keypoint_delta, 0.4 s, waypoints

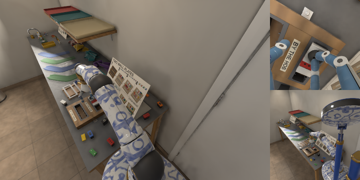R -333 674 606, -1 100 0, 77 1 63, 40, tips 0 -65 147, 9 5 147, -9 5 146. Base. Head -39 45. Camera 742, 0 70 71, 100 0 0

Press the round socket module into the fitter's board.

R499514499496500497503500503t500501500i500500500m500500500
